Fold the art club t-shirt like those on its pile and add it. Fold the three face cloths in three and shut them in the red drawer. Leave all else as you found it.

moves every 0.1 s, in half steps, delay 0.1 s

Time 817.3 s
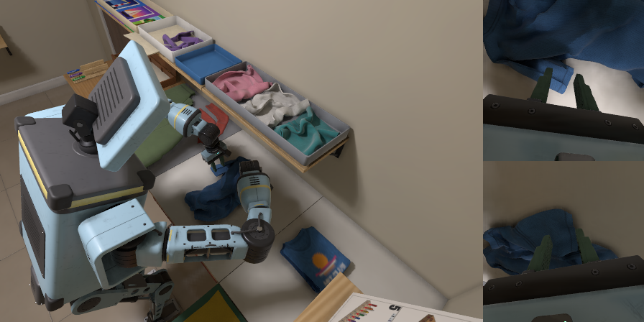C550 R513755413504599513482513402040e512686330 L479756454516599499423511437036e401683484

hold
hold
R500500500
R500502500 L499502502500502500500
R498514499500502500500 L493514506501506503500
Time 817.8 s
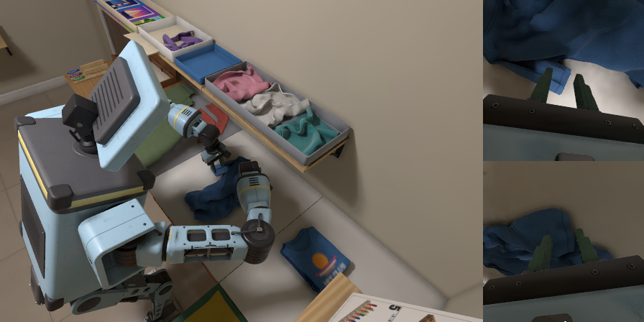C550 R512755412503599512484512402040e512686330 L479756453515599498423511437036e402684484

R498528499498504499500 L489528510503510503500
R500536500497506497500 L486536511505512502500
R500538500499506497500 L486536511505512502500
R499536497498506499500 L485536509504512502500e497508503
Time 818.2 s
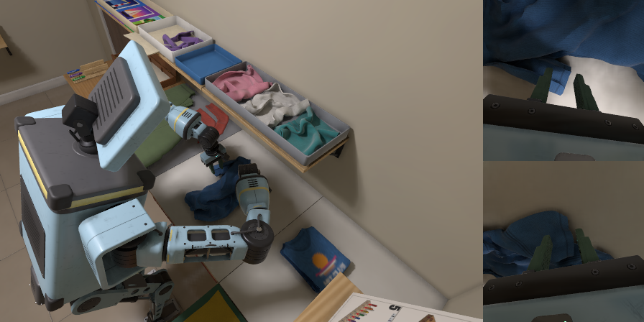C550 R512760412505599511481511402040e512689331 L477761455513599500419510442036e401686484

R501532498498506499500 L487532509504512502500
R500520500 L490518507
hold
R500500500
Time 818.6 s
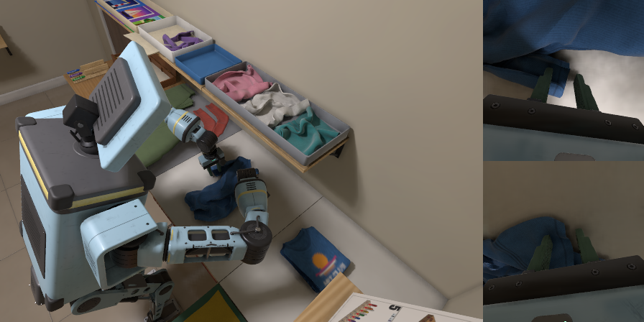C550 R512767412505599510477511403040e511692332 L474767456512599501415511448036e400688485

hold
L500502500
R500502500 L500504500
R500506500 L500506500
R502508501 L503506499
